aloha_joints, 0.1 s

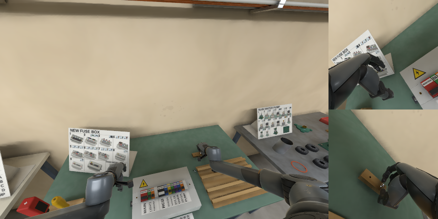R joints 16 59 -57 77 -3 -27 76, 561 -430 858, 8 -19 -98, 99 -7 10, 7, tips 17 30 108, 25 63 109, 6 44 75, -13 40 67. L joints 41 67 -83 135 9 -71 94, 437 120 1023, 0 0 -100, -100 3 0, 70, tips 17 -4 124, 28 -90 125, 6 -90 125, -16 -90 121. Torso joints 843. Base. Head -14 34. Camera 136 -22 1616, 80 -20 -56, -25 -97 0
[0.713, 1.165, -1.452, 2.354, 0.157, -1.243, 1.636, 0.73, 0.017, -0.004, 0.124, 0.028, -0.090, 0.125, 0.006, -0.090, 0.125, -0.016, -0.090, 0.121, 0.272, 1.037, -0.986, 1.344, -0.049, -0.475, 1.332, 0.07, 0.017, 0.030, 0.108, 0.025, 0.063, 0.109, 0.006, 0.044, 0.075, -0.013, 0.040, 0.067, 0.843, 0.000, 0.000, 0.000, -0.250, 0.599]

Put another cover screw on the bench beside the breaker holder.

[0.714, 1.163, -1.451, 2.353, 0.158, -1.243, 1.636, 0.73, 0.017, -0.003, 0.124, 0.027, -0.090, 0.125, 0.006, -0.090, 0.125, -0.017, -0.090, 0.121, 0.276, 1.031, -0.988, 1.332, -0.049, -0.470, 1.329, 0.07, 0.018, 0.030, 0.108, 0.025, 0.063, 0.109, 0.006, 0.044, 0.075, -0.013, 0.040, 0.067, 0.843, 0.000, 0.000, 0.000, -0.251, 0.598]
